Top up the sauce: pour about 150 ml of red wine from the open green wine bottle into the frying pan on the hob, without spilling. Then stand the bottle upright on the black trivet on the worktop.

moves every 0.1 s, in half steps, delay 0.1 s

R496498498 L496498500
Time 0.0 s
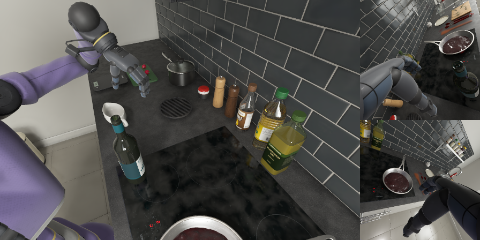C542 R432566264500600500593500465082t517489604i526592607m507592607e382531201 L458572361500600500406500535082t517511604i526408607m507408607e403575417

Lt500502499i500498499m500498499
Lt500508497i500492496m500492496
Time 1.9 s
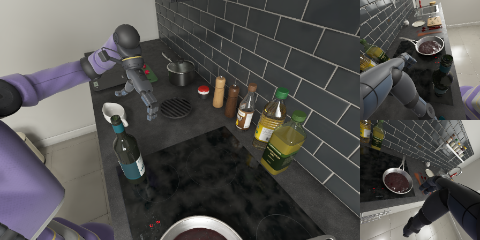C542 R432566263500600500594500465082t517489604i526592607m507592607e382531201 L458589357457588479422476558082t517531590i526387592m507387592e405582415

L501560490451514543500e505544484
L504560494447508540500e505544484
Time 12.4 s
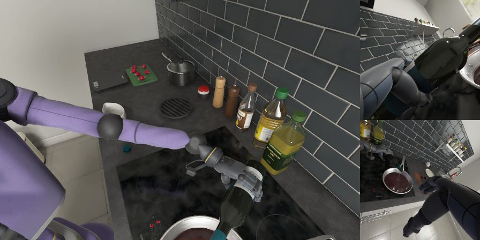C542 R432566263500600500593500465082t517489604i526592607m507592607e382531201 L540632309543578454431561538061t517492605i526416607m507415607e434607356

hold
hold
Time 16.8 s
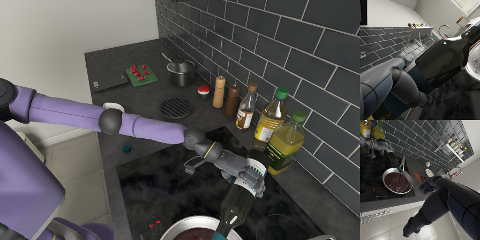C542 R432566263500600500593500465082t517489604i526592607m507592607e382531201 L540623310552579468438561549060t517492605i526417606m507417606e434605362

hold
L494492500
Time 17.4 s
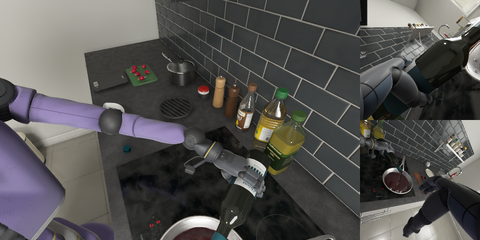C542 R432566263500600500593500465082t517489604i526592607m507592607e382531201 L540623310553579468438561549060t517492605i526417606m507417606e434605362

hold
hold
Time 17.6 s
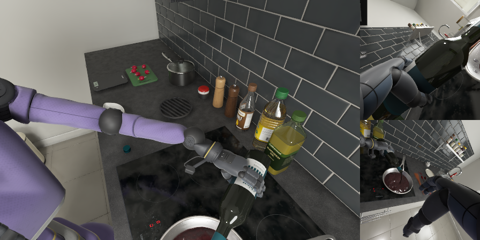C542 R432566263500600500593500465082t517489604i526592607m507592607e382531201 L540623310553579468438561549060t517492605i526417606m507417606e434605362

hold
hold
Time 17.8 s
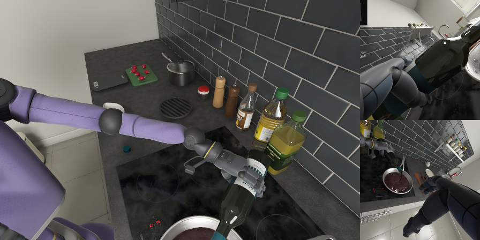C542 R432566263500600500593500465082t517489604i526592607m507592607e382531201 L540623310552579468438561549060t517492605i526417606m507417606e434605362

hold
hold
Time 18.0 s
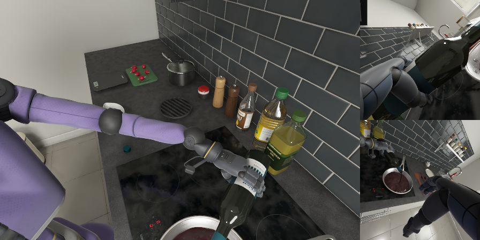C542 R432566263500600500593500465082t517489604i526592607m507592607e382531201 L540623310552579468438561549060t517492605i526417606m507417606e434605362

hold
hold
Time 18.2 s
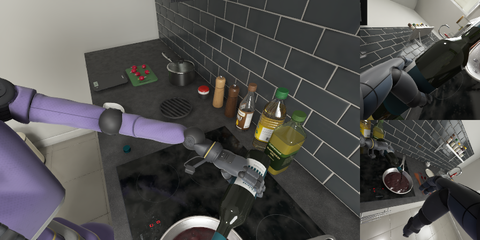C542 R432566263500600500593500465082t517489604i526592607m507592607e382531201 L540623310553579468438561549060t517492605i526417606m507417606e434605362

hold
hold
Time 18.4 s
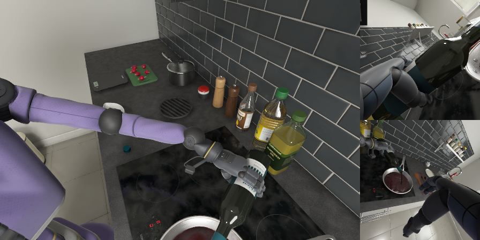C542 R432566263500600500593500465082t517489604i526592607m507592607e382531201 L540623310553579468438561549060t517492605i526417606m507417606e434605362

hold
hold
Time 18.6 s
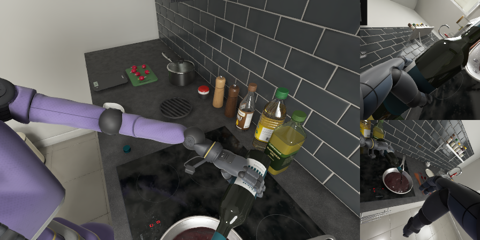C542 R432566263500600500593500465082t517489604i526592607m507592607e382531201 L540623310553579468438561549060t517492605i526417606m507417606e434605362

hold
L494490500489500507500
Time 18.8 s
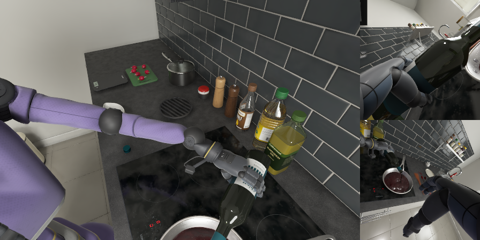C542 R432566263500600500593500465082t517489604i526592607m507592607e382531201 L540623310552579468438561549060t517492605i526417606m507417606e434605362

L496488502479500515500
L495484508473500518500
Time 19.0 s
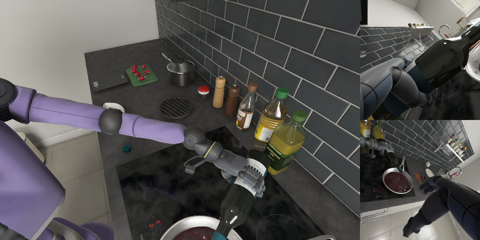C542 R432566263500600500593500465082t517489604i526592607m507592607e382531201 L540623310551579466437561548060t517492605i526417606m507417606e434605362

L493480514470498522500
L491478521470498522500
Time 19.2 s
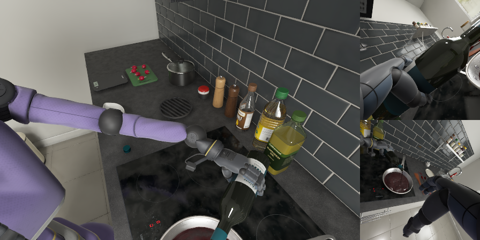C542 R432566263500600500593500465082t517489604i526592607m507592607e382531201 L540622310544578456432561540060t517492605i526417606m507417606e435605361

L486476529470500522500
L481476543470498522500
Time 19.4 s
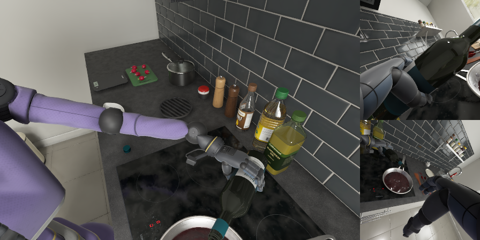C542 R432566263500600500593500465082t517489604i526592607m507592607e382531201 L539620313538576447427559533060t517492605i526417606m507417606e434604363

L476476552468496522500e489502541
L471476566468494522500e482506555
